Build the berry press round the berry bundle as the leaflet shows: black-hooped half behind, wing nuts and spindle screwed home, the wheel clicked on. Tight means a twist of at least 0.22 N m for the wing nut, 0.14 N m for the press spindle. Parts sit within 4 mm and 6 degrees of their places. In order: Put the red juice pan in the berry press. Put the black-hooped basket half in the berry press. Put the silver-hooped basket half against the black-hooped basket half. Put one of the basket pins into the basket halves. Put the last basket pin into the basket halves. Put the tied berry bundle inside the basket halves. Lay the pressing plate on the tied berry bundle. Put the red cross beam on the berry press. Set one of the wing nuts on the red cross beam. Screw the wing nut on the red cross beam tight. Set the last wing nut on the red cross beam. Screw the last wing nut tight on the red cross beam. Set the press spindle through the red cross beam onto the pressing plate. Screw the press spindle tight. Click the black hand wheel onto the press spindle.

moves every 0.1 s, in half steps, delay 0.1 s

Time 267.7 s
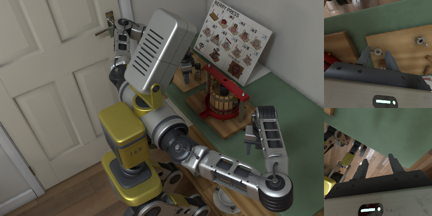C546 R564764439500600500597500475058e556706367 L502783574500600500485500599043e432709580

L502486500
hold
hold
hold
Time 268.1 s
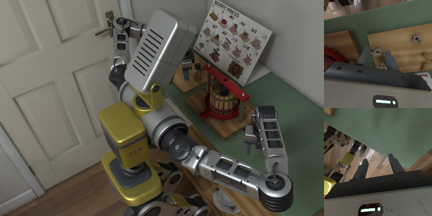C546 R564764439500600500597500475058e556706367 L502780574500600500485500599043e432708580

L502488491500502500500
L505472478500506500500
L513448456500512500500
L517432441500516500500
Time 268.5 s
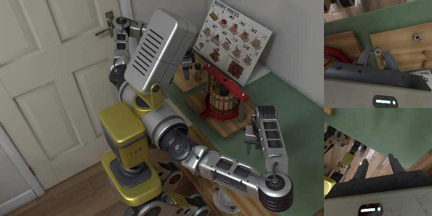C546 R564764439500600500597500475058e556706367 L503774569500600500489500599043e433706580

L520422434500518500500
L519420432500518500500
L522422427500518500500e540452489
L528428424498518502500
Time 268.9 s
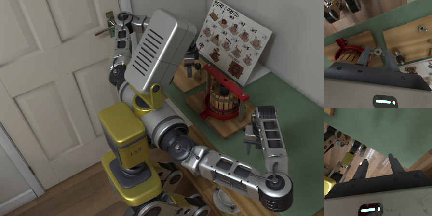C546 R564764439500600500597500475058e556706368 L508758554501600501503499600043e440698579

L541446419498520502500
L555464418500520500500
L565482417500520498500
L571492416498518498500e596476464
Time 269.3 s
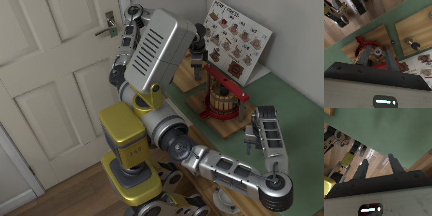C546 R564764439500600500597500475058e556706368 L518749537500600501518499598043e457690574

L576496419498518500500e596478455
L579494424500520500500
L583488432500522498500
L586480437500524498500
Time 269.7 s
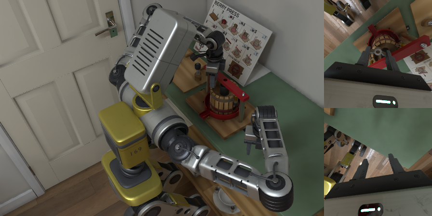C546 R564764439500600500597500475058e556705368 L535747520499600500532500595043e478687563

L588474447500524498500
L590474453500524498500
L583482460500522498500
L571494467500520498500
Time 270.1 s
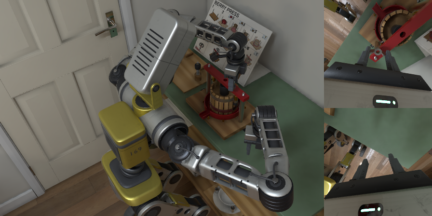C546 R564764439500600500597500475058e556705368 L554742509499600500548500588043e494688548

L545506481500512498500
L521512493
L506510501502502500500
L502506502
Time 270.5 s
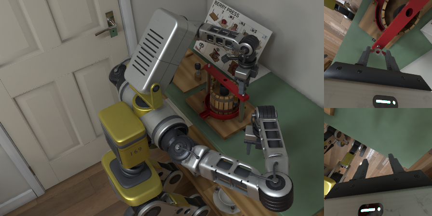C546 R564764439500600500597500475058e556706368 L560744506500600500553500585043e498690543

hold
hold
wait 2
L500502500500496498500
L500506502500492498500
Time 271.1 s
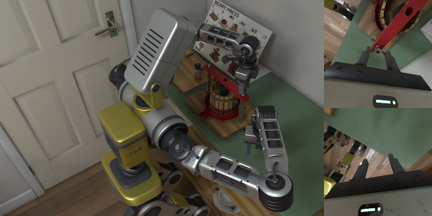C546 R564764439500600500597500475058e556706367 L560744506500600500553500585043e498690543

L500512502498494500500
L500518502498496500500
L500518502500498500500
L500516500
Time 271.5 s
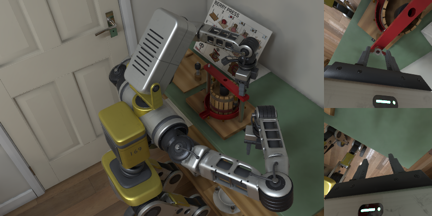C546 R564764439500600500597500475058e556706367 L560747507500600499550500587043e498692544

hold
L500504502
hold
hold
L500504502500540500500
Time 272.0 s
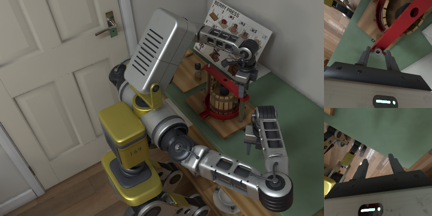C546 R564764439500600500597500475058e556706367 L560748506500600500550500587043e499692544

L500504502500582500500e501508504
L500504502500600500500
L500504502500600500500
L500504502500600500500
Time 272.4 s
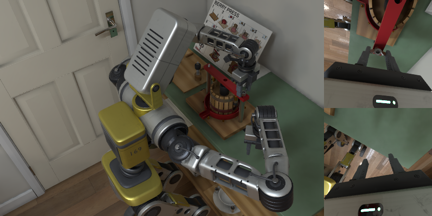C546 R564764439500600500597500475058e556705367 L560749507500600500589500547043e499694545

L500504502500600500500
L500504502500600500500
L500504502500602500500
L500504502500602500500
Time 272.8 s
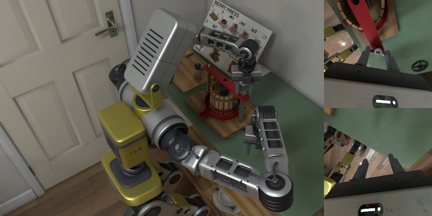C546 R564764439500600500597500475058e556705367 L560749507500600500597500475043e500697545

L500504502500600498500
L500504502500600498500e499506504
L501504504500600500500
L501504504500600500500
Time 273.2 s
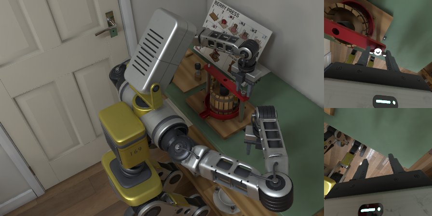C546 R564764439500600500597500475058e556706367 L561749507500600500555500416043e500699546

L501504504500602498500
L501504504500602498500
L501504504500594500500
L501504504500558500500
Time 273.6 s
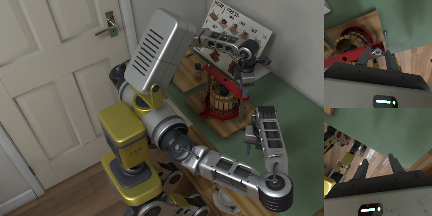C546 R564764439500600500597500475058e556706367 L561749506500600500484500401043e501701546

L501504504500522500514
L501504504500504500513
hold
hold
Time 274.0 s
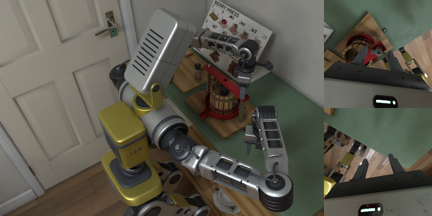C546 R564764439500600500597500475058e556706368 L561749507500600500467500405056e501702546

hold
hold
L500500500500456500500
L500500500500412500500
L500502500500394500500
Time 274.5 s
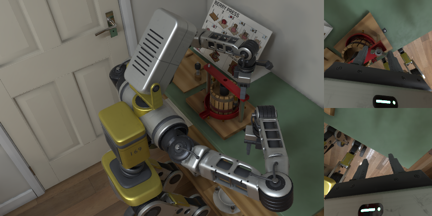C546 R564764439500600500597500475058e556706367 L561749507500600500489500401056e500701546

L500502500500392500500e496484499
L500502500500390500500
L500500500500392500500
L500502498498392500500
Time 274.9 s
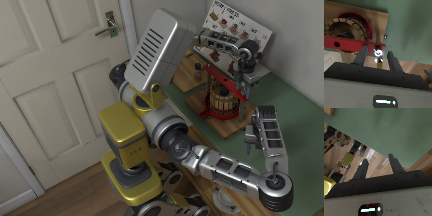C546 R564764439500600500597500475058e556705367 L561750507500600500564500423056e500699546

L500502500500392500500
L500500502500392500500
L500500500500392500500
L500502500500392500500e495484497
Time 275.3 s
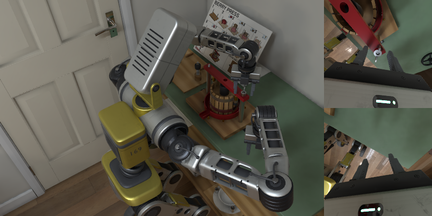C546 R564764439500600500597500475058e556705367 L561750507500600500600500492056e500697545

L500502500500392500500
L500500500500392500500
L500502500500392500500
L500502500500392500500
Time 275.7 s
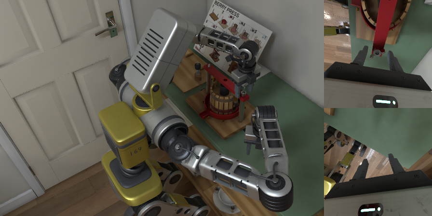C546 R564764439500600500597500475058e556705367 L560750507500600500575500567056e499694544

L500500498500392500500
L500502500500392500500e494480493
L500502500500392500500
L500500500500392500500
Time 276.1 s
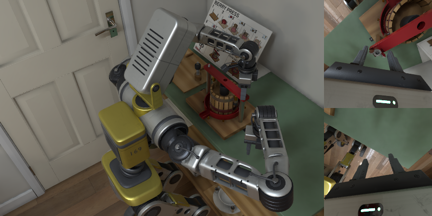C546 R564764439500600500597500475058e556705367 L561751507500600500504500600056e498690543

L500500500500392500500
L500502500500392500500
L500502500500392500500
L500500500500392500500
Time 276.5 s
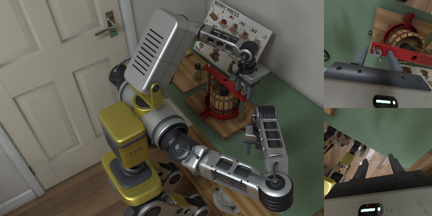C546 R564764439500600500597500475058e556705367 L561751507500600500430500572056e498687541

L500502500500392500500e494476485
L500502500500392500500
L500500500500400500500
L500500500500436500500
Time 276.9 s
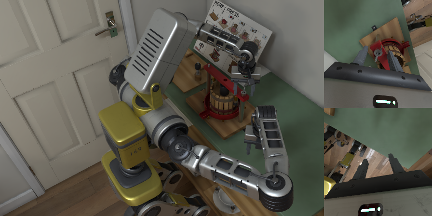C546 R564764439500600500597500475058e556705367 L561751507500600500400500500056e497682538

L500500500500476500500
hold
L500500500500502500460
L500500500500502500460
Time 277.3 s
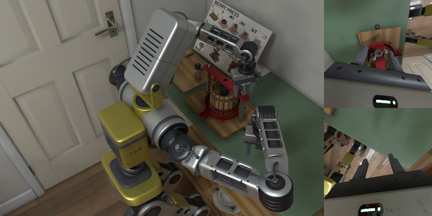C546 R564764439500600500597500475058e556705367 L561751507500600500402500481056e497682538

L500500500500500500460
L502500500500500500479
L502500500500500500500
hold
hold
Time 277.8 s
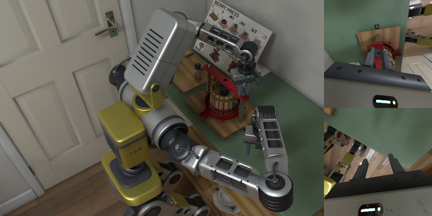C546 R564764439500600500597500475058e556705367 L560751507500600500402500481020e497682538

L502500500500544500500
L502500500500590500500
L502500500500608498500
L500500500500608500500
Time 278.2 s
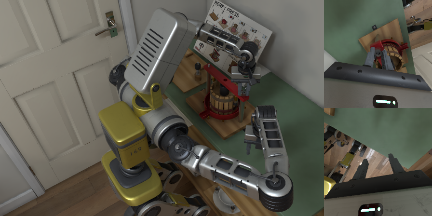C546 R564764439500600500597500475058e556705367 L561751507500600500406500533020e497685540

L500500500500608500500
L500500500500608500500
L500500500500608500500
L498500500500608500500e500512508
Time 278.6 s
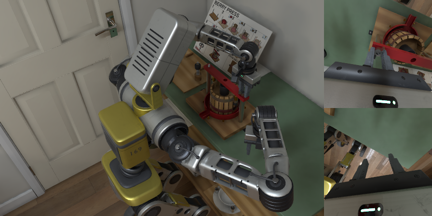C546 R564764439500600500597500475058e556705367 L561751507500600500458500591020e498689542

L498500502500608500500
L498500502500608500500
L498500502500608500500
L499500504500608500500
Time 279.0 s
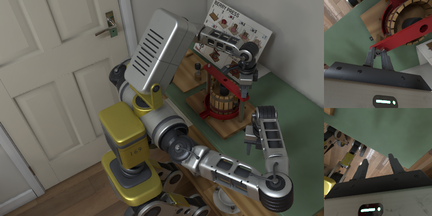C546 R564764439500600500597500475058e556706367 L561751506500600500536500593020e499693544

L499500504500608500500
L499500504502608500500
L499500506502608500500
L499500506502608500500
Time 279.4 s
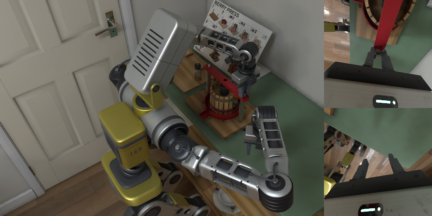C546 R564764439500600500597500475058e556706367 L560751506500600499592500538020e499696545

L499500506502608500500e501506504
L501498506500608500500
L502498508502608500500
L502498508502608498500
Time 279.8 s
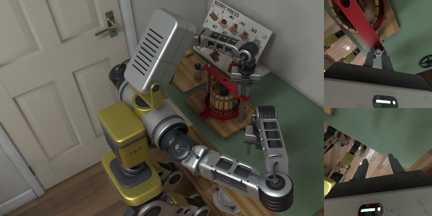C546 R564764439500600500597500475058e556705367 L560751506500600499591500459020e500699546

L502498508502608498500
L504498507502608500500
L503498505502606500500
L503498505502606498500
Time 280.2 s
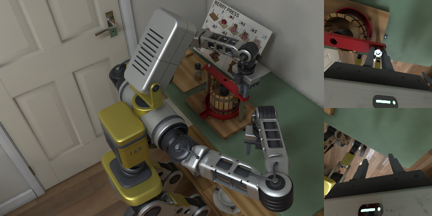C546 R564764439500600500597500475058e556705368 L560751506499600499534500406020e500702546

L503498505502608498500
L503498505500602498500
L503498503500564498500
L503498503502522498536
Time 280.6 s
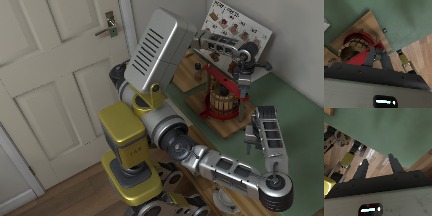C546 R564764439500600500597500475058e556705367 L560751507500600499468499405020e501704547

hold
L502498500500500500500
L502500500
hold
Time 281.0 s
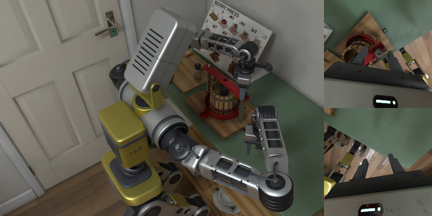C546 R564764439500600500597500475058e556705368 L561751507500600500467500406056e501703547

hold
hold
L500500500500454500500e498488498
L500500500500408500500
L500498500500390500500
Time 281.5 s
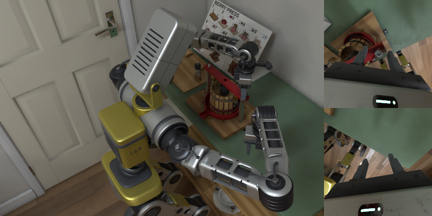C546 R564764439500600500597500475058e556705367 L561751507500600500499500400056e500702547

L500500498500390500500
L500500500500390500500
L500500500500390500500
L500500500500390500500
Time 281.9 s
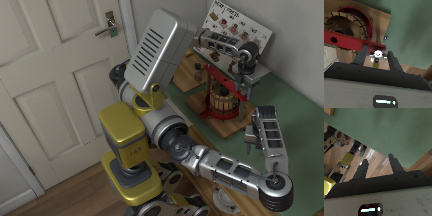C546 R564764439500600500597500475058e556705367 L561751507500600500573500431056e500700546

L500500500498390500500
L500500500498390498500e496484499
L500500500500390500500
L500500500500390500500
